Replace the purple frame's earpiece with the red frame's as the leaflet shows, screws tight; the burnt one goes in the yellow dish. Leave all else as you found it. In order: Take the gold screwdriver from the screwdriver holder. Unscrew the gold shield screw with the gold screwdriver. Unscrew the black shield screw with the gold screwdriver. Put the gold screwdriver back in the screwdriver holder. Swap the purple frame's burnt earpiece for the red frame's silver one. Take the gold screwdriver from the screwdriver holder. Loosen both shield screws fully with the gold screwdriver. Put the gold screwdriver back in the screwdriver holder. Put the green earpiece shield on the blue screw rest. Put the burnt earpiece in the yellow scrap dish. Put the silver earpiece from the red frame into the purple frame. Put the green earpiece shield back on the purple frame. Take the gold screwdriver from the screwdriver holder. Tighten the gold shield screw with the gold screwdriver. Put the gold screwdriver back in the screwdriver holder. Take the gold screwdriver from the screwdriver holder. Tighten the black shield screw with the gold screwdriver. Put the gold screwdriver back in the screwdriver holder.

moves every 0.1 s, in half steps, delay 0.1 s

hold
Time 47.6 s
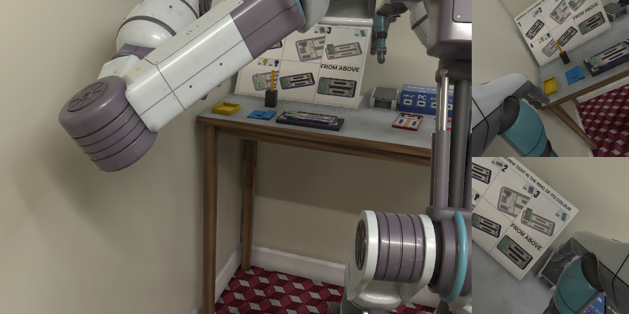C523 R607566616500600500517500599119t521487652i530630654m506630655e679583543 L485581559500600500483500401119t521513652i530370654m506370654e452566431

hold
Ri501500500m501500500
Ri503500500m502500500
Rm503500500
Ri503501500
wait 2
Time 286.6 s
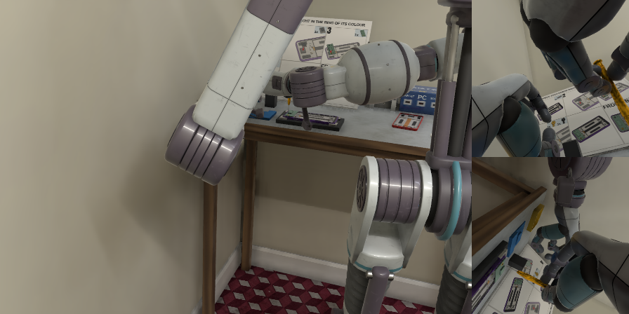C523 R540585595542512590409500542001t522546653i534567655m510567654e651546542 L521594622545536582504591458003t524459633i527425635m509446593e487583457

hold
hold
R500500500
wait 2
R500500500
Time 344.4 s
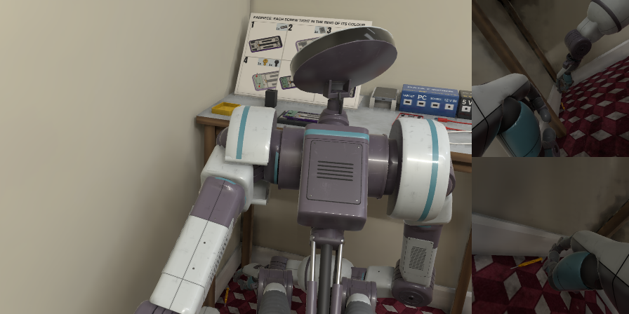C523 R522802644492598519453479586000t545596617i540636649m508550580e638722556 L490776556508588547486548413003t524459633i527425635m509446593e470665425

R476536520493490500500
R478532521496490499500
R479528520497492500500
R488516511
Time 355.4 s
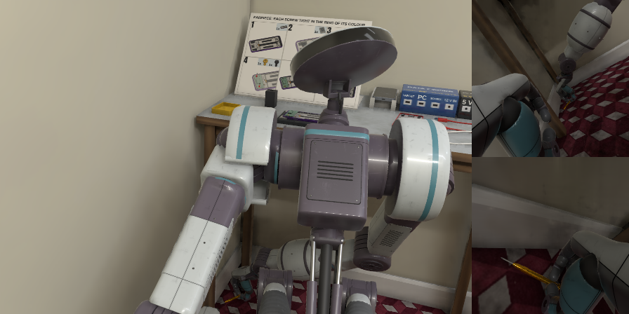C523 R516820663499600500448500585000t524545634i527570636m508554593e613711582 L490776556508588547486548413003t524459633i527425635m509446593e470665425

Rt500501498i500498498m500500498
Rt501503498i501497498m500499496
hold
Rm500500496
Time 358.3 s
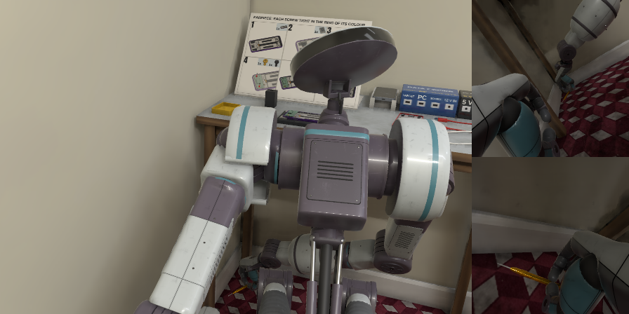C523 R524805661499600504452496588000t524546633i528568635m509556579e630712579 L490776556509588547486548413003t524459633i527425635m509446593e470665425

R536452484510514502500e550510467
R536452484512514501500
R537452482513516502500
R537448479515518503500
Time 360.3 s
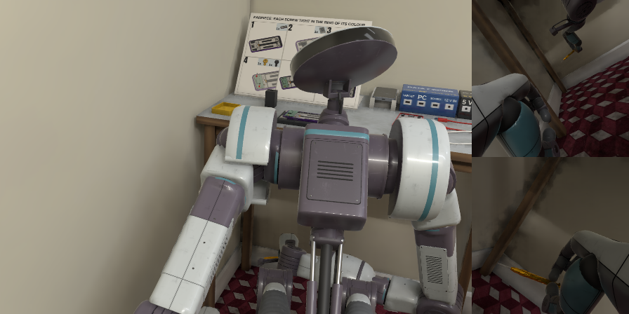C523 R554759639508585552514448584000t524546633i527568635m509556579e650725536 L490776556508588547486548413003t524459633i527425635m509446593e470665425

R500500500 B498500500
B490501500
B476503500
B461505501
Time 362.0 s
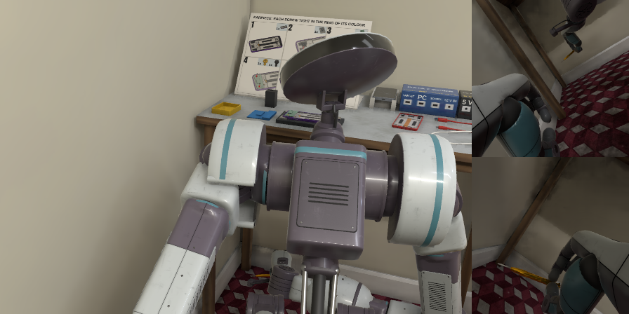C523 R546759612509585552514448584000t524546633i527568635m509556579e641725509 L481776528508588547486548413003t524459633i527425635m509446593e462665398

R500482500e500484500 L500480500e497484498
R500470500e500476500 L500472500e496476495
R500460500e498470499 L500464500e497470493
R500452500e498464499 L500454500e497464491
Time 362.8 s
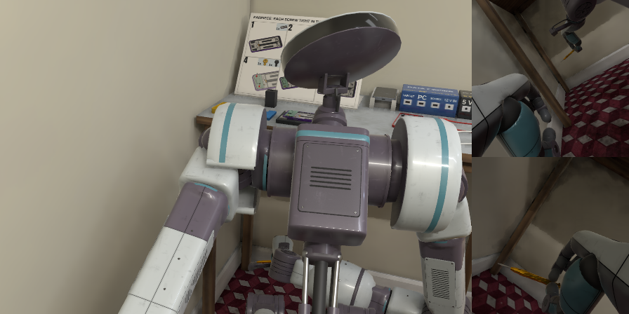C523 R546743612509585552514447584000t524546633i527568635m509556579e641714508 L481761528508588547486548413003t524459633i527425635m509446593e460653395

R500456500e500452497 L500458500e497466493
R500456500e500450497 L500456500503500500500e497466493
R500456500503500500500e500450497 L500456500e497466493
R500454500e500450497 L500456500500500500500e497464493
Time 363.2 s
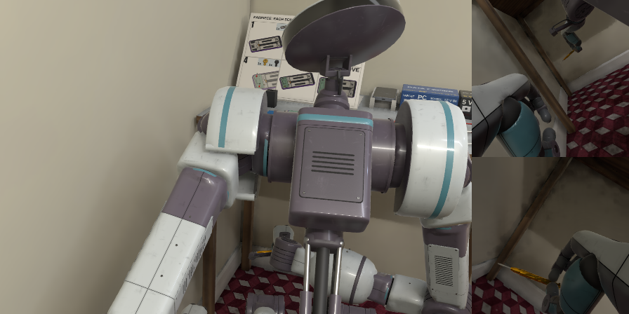C523 R546734612509585552514447584000t524546633i527568635m509556579e641703508 L481752529508588548486548414003t524459633i527425635m509446593e460646393

R500456500500500500500e500450497 L500458500e496466495
R500456500e498450496 L500458500e496466495
R500460500e498450496 L500460500e496468495
R500458500e500450497 L499458502e496466495
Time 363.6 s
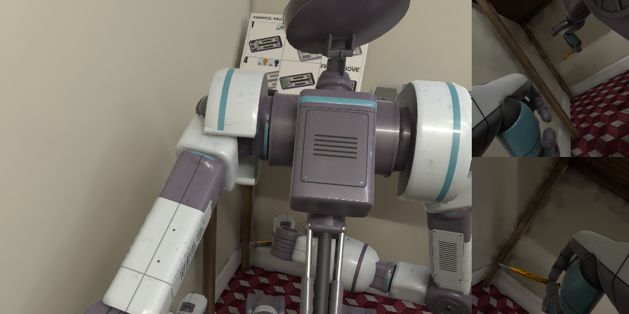C523 R546724612509585553514447583000t524546633i527568635m509556579e641693507 L481742529508588548486548414003t524459633i527425635m509446593e459639392

R500460500e500450497 L499460502e496468495
R500460500e500450497 L502458501e499466494
R500460500e500450497 L502458501e499466494
R500458500e498450499 L500458500e496466495
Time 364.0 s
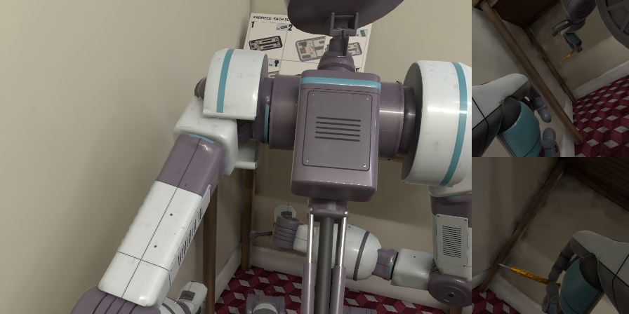C523 R546715612509585553514447583000t524546633i527568635m509556579e640682507 L481733529508588548486548413003t524459633i527425635m509446593e458631391

R500460500e498452499 L500460500e496466495
R500462500e498454496 L500462500e498466496
R500462500e498454496 L500462500e498466496
R500460500e498452499 L500458497e496464495
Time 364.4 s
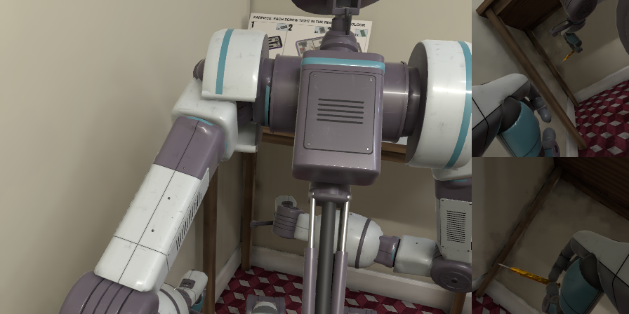C523 R546707612509585553514447583000t524546633i527568635m509556579e640671506 L481724529508588548486548414003t524459633i527425635m509446593e458624390

R500460500e498452499 L500460497e497464493
R500460500e498454499 L501460498e498464496
R501464498e498456499 L500464500e498468496
R501472498497500500500e498458499 L498470499e498470499
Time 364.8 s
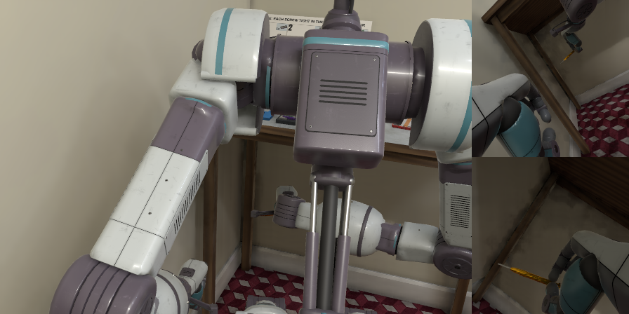C523 R546697612509585553514447583000t524546633i527568635m509556579e640659506 L481715529508588548486548414003t524459633i527425635m509446593e457615389

R498482499e498466499 L498478499e498478499
R498490499 L501488498497500500500
hold
L500498500500500500500
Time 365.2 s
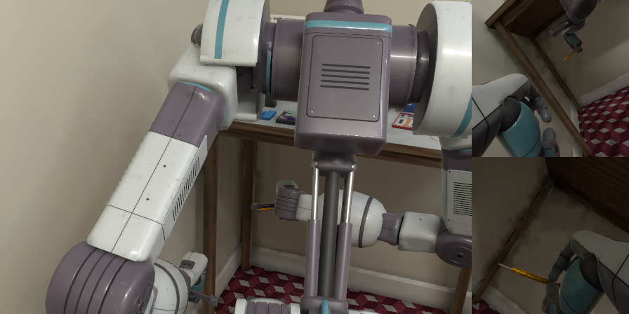C523 R546694612509585552514448584000t524546633i527568635m509556579e639654506 L481711528508588547486548413003t524459633i527425635m509446593e457612388

hold
hold
hold
R496498475498500499500
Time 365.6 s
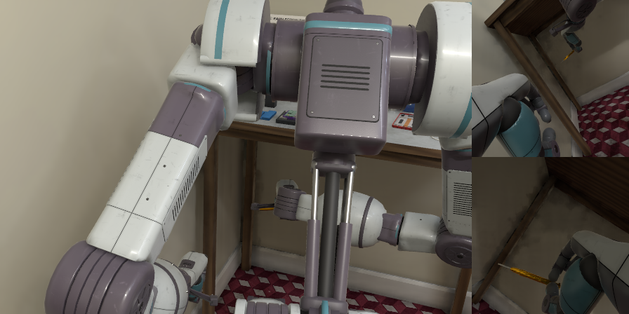C523 R546694612509585552514448584000t524546633i527568635m509556579e639655506 L481711528508588547486548413003t524459633i527425635m509446593e457612388

R488496450496498499500
R487494435494498498500e506504475
R488490433492498497500
R488490430492498497500
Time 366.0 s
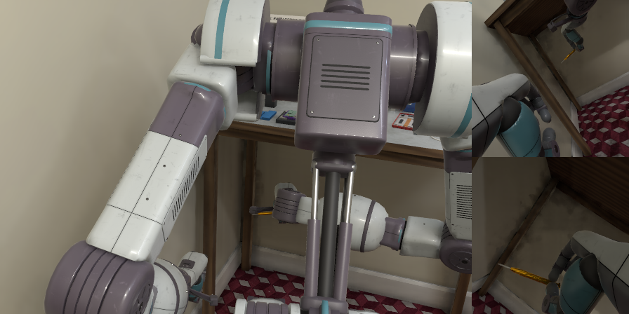C523 R543693601509587549512450586000t524546633i527568635m509556579e640656501 L481711528508588547486548413003t524459633i527425635m509446593e457612388

R489490429491496496500e507506473
R492486428489496495500
R492482428486496495500e505504479
R490478430486496495500
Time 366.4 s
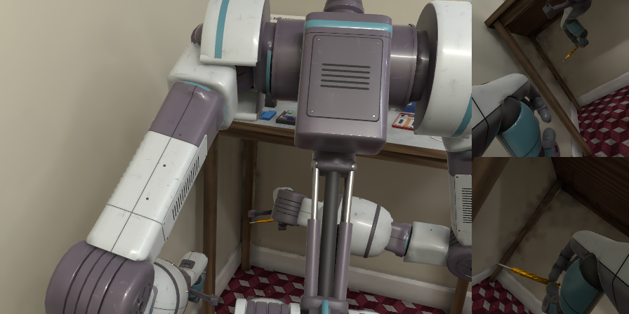C523 R541690585510590543509457590000t524546633i527568635m509556579e642657495 L481711528508588547486548413003t524459633i527425635m509446593e457612388

R491474435486496495500e498504486
R488472440485496494500
R488470448483496496500
R489468453482496495500e487504501
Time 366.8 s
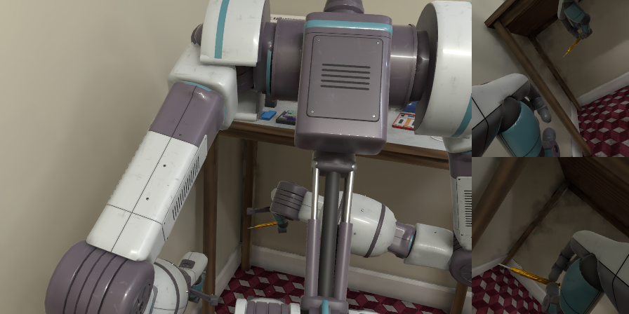C523 R539685571512594533504466594000t524546633i527568635m509556579e642658491 L481711528508588547486548413003t524459633i527425635m509446593e457612388

R493464458483494493500
R494456464483494493500
R496448468482496495500e476506517
R499440470480496493500
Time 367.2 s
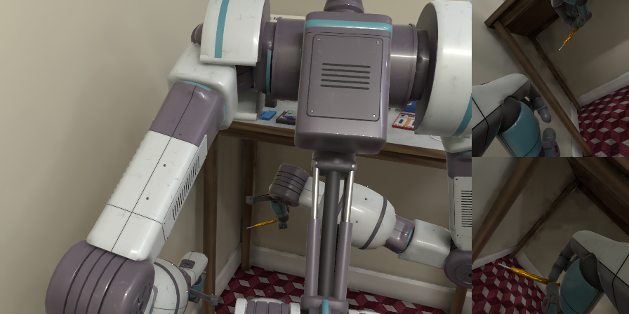C523 R538677561514596522499478597000t524546633i527568635m509556579e639659491 L481711528508588547486548413003t524459633i527425635m509446593e457612388

R499434473480494493500
R499432477480494493500
R500436483483494493500e442516503
R501440488485496494500e426524480
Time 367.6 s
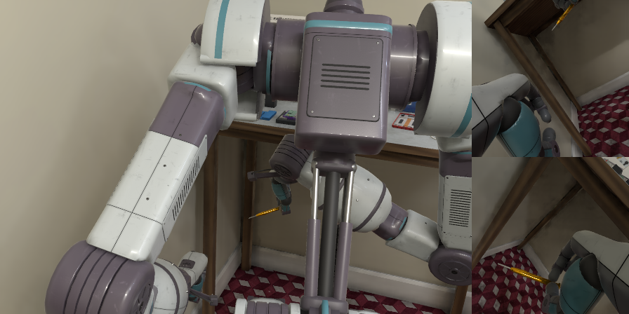C523 R538663555517598510494491599000t524546633i527568635m509556579e632660496 L481711528508588547486548413003t524459633i527425635m509446593e457612388

R500446490486496495500e414528459
R501468496491498496500e435518467
hold
hold
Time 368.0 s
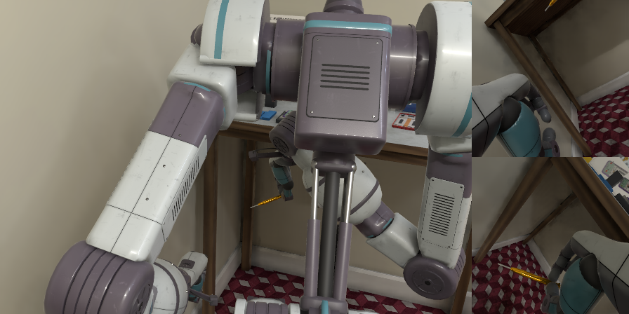C523 R538654553520598502491500600000t524546633i527568635m509556579e618665489 L481711528508588547486548413003t524459633i527425635m509446593e457612388

R499500502501500498500
hold
R500496500e492500490 L500498500
R503486500e478498468 L502490501e500492500
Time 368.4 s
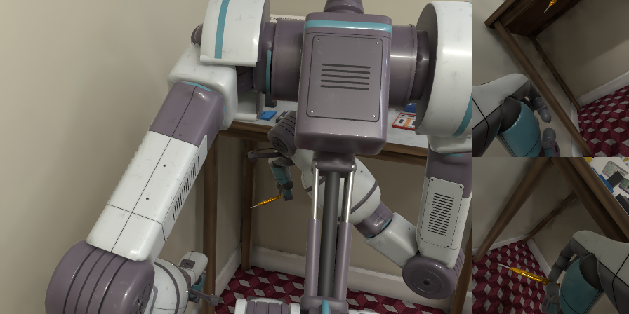C523 R538654553521598502491500600000t524546633i527568635m509556579e617665490 L481711528508588547486548413003t524459633i527425635m509446593e457612388

R500476500e469490454 L500478503e498482499
R500466500e466476452 L500466503e500472497
R499456502e464468453 L499456502e499464494
R500448500503500500500e461466458 L500448500e497458493
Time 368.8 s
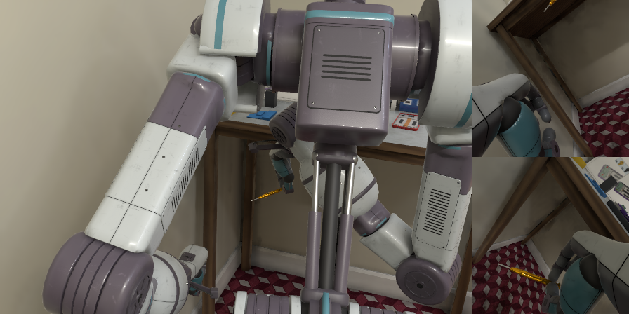C523 R538648553520598502491500600000t524546633i527568635m509556579e611662481 L481705529508588547486548413003t524459633i527425635m509446593e456608388

R500448500e465466466 L500448500e497460493
R500452500e469466474 L502452501e499462494
R500460500e477464477 L500460503503500500500e500466497
R500462500e480464479 L500462500e500466497
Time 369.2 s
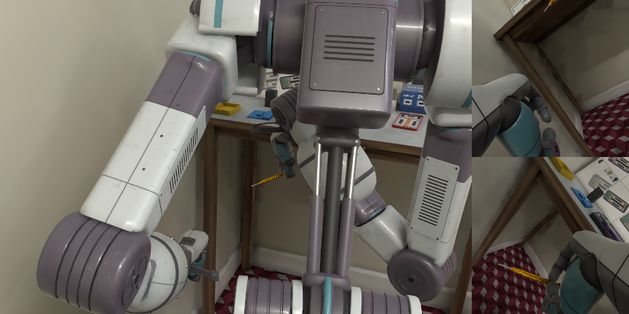C523 R538637553520598503491499600000t524546633i527568635m509556579e603655474 L482694529508588547486548413003t524459633i527425635m509446593e456600387

R502462501e482464480 L500462500500500500500e500466497
R500458500e479464481 L500458500e498466496
R500460500e481462482 L500460500e500466497
R500460500e481462482 L500460500e500466497
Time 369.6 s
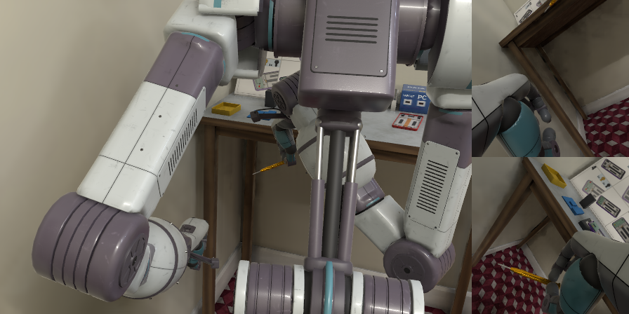C523 R538628553520598503491499600000t524546633i527568635m509556579e599647470 L481685529508588547486548413003t524459633i527425635m509446593e456592386

R500460500e481462482 L500460503e498466499
R500458500e481460482 L499460502e497466498
R500460500e482458480 L500462500e500466497
R500458500e479458478 L501458498e501464496
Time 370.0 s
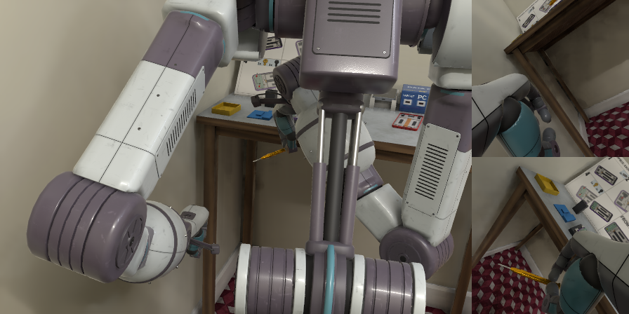C523 R539619554521598503491499600000t524546633i527568635m509556579e595639466 L481677529508588548486548414003t524459633i527425635m509446593e455585385

R500460500e478458475 L501460498e500464497
R500460500e475456473 L498460499e498464496
R498466499e474454467 L500464497e498466496
R500474497e479454461 L500472497e498468499
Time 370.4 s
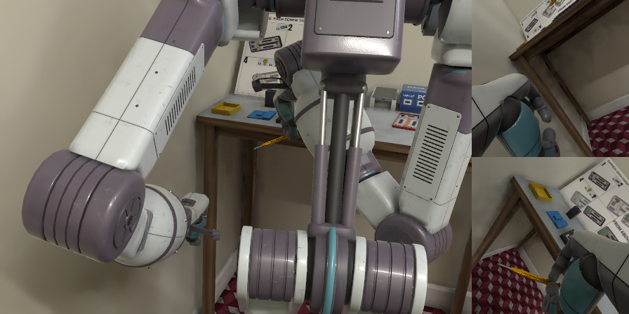C523 R538610554520598503491499600000t524546633i527568635m509556579e588627459 L481667529508588548486548414003t524459633i527425635m509446593e455575384

R500488497e477466460 L499486494
R500498497500500500500e477484470 L499496494497500500500
R500502497 L500502497
L500498503500500500500
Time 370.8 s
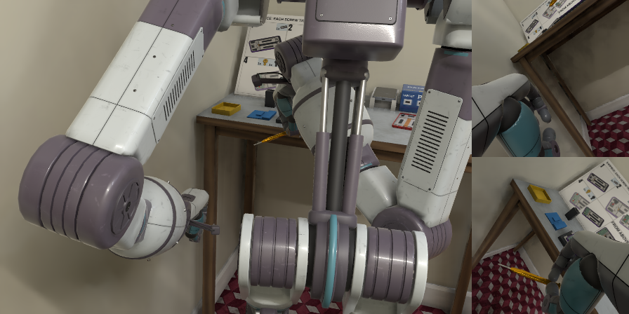C523 R538609553521598502491499600000t524546633i527568635m509556579e584623452 L481666528508588546486547413003t524459633i527425635m509446593e455573384

hold
hold
B501499500
B500495500
L500500500 B500489500
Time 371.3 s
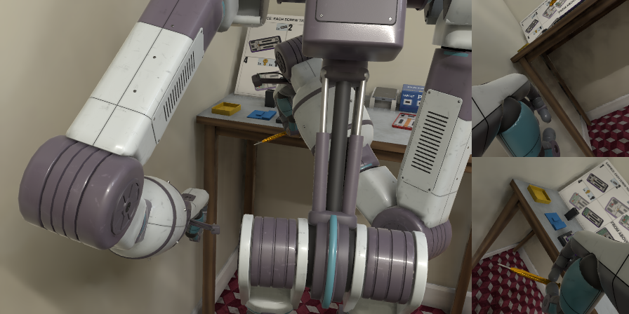C523 R539609553521598503491499600000t524546633i527568635m509556579e585623452 L482666528508588547486547413003t524459633i527425635m509446593e455573384

B499483500
B499477500
B498472500
B498468500
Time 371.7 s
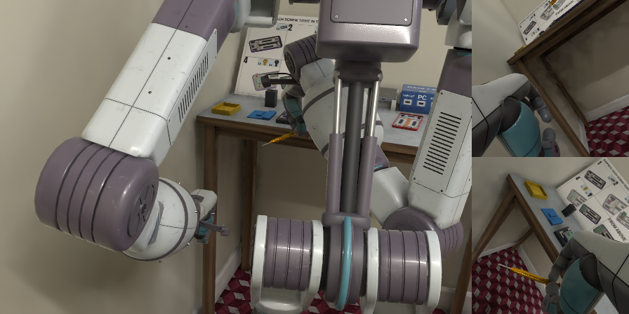C523 R545609552521598503491499600000t524546633i527568635m509556579e591623451 L488666527508588547486547413003t524459633i527425635m509446593e461573383

B498466500
B499465500
B499465501
B498467501
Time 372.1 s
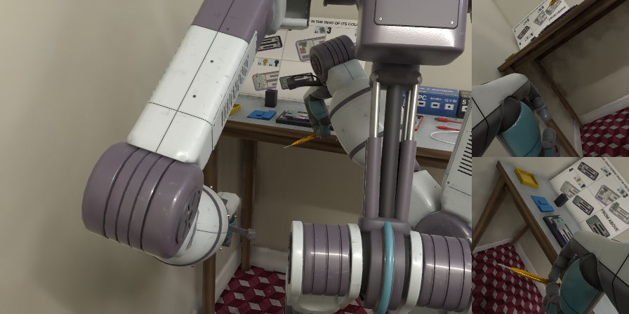C523 R559609549521598503491499600000t524546633i527568635m509556579e605623448 L502666524508588547486548413003t524459633i527425635m509446593e476573380

B498470500
B499473500
B499478500
B499484500
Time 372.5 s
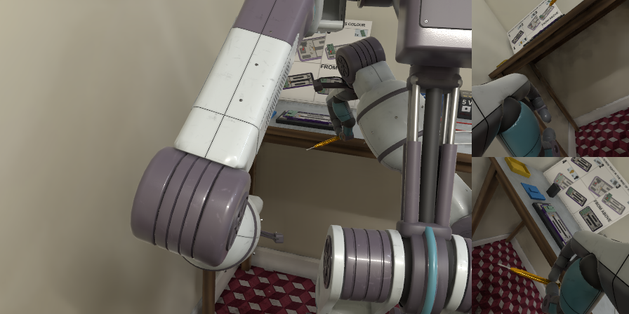C523 R572608546520598503491499600000t524546633i527568635m509556579e619623445 L515665521508588547486548413003t524459633i527425635m509446593e489573377

B500490500
R496500499498500499500
R497500500
hold
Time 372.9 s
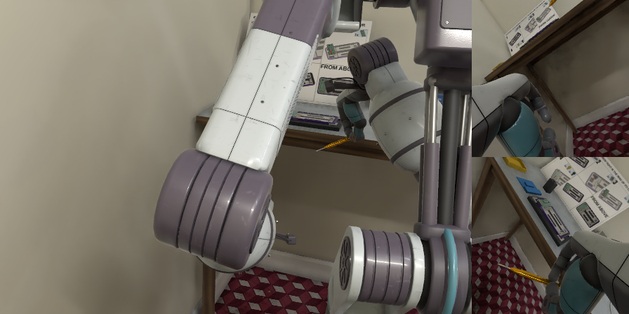C523 R577609545520598502491499600000t524546633i527568635m509556579e623623445 L520665520508588547486548413003t524459633i527425635m509446593e494573376

hold
hold
R500498500 L502496501
R499486502500498497500e514502532 L500482507504500498500
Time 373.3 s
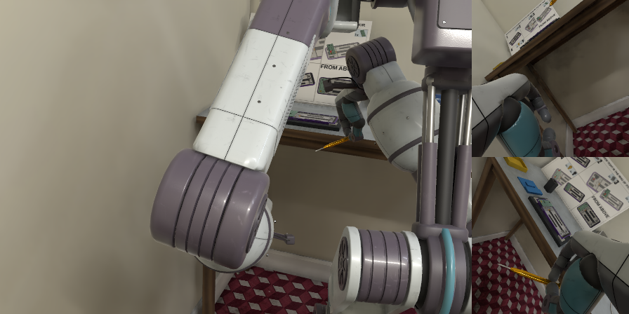C523 R577609545521598502491500600000t524546633i527568635m509556579e623623445 L520666520508588547486548413003t524459633i527425635m509446593e493573376

R496472502500496493500e529504564 L497468515506502495500
R497464508500496493500e532502581 L496458519508502496500
R498462510500496493500e524498585 L496452524508502496500
R495460511499494492500e508494576 L494448525509504494500
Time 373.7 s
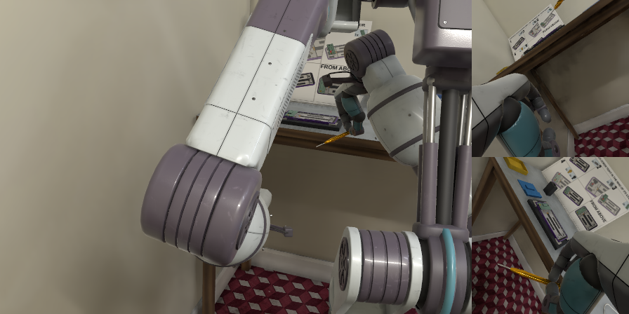C523 R576604546524597503489500599000t524546633i527568635m509556579e628623456 L519659523511586550487551415003t524459633i527425635m509446593e491571377

R491462513500492490500e500490573 L493448527512504494500
R490464518500492490500e484490555 L493446531513502492500
R492468519501494491500e463494528 L494446533513502492500
R491470520501494491500e457494519 L495442535513504492500
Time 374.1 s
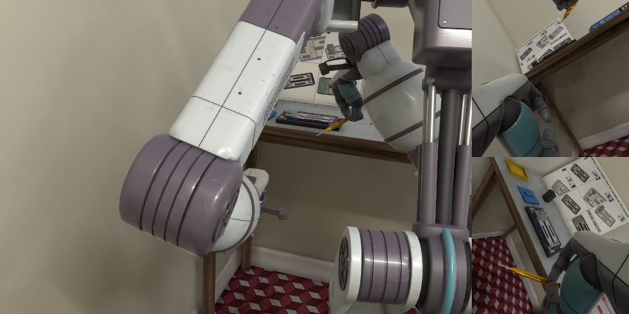C523 R575595549532595505483500599000t524546633i527568635m509556579e625621471 L518646530517581557488559420003t524459633i527425635m509446593e483569379

R490472522501492491500e465492522 L495440535513504492500
R488476531501490491500 L494440540513504492500
R488480538501490491500 L495442543514504490500
R491480545503490492500 L494442544514504490500
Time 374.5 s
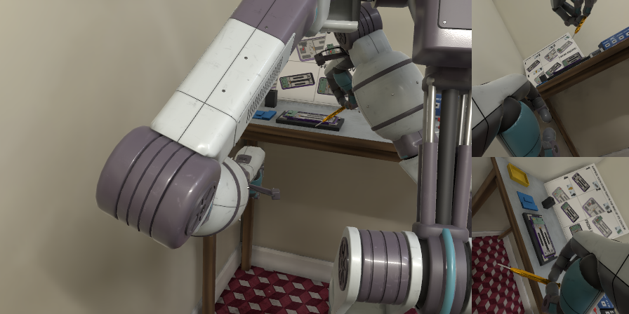C523 R573590554537593508478500598000t524546633i527568635m509556579e620620476 L518635537522575563489566425003t524459633i527425635m509446593e477569382

R490480546503490492500e501486554 L494444544514502490500
R487482550503490492500e513482565 L495444545516502491500
R485486553503490492500e525478573 L495444545516504491500
R485488556503490492500e531474575 L494442547516504491500
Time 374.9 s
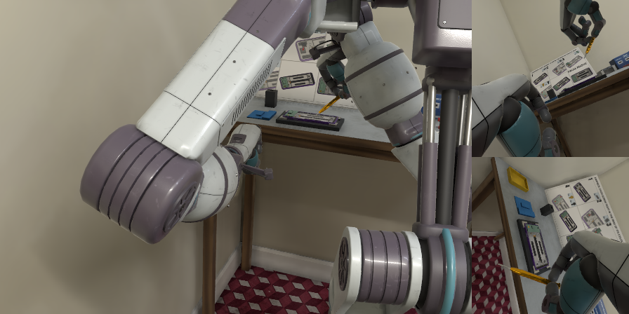C523 R571585564542590512471501596000t524546633i527568635m509556579e620616488 L517622547529566569492574433003t524459633i527425635m509446593e471571388

R487488554505488493500e536472574 L494442550517504490500
R491490552503488495500e540472572 L493444551517504490500
R493492549503488495500e542470569 L495446553517504490500
R491492545503488495500e543466564 L495450555517504490500
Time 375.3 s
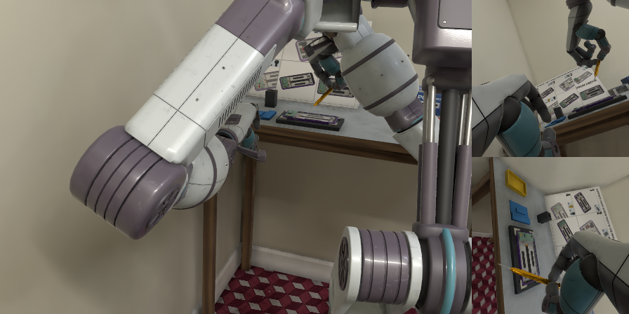C523 R568583576546587518463500593000t524546633i527568635m509556579e628610505 L516609558536555575496582442003t524459633i527425635m509446593e466575397

R493494541503490495500e544464560 L494454557516504491500
R494496540503490495500e543462557 L495460555513502492500
R494496540503488495500e542464551 L497466554511502491500
R495494538503488495500 L499472553509502494500
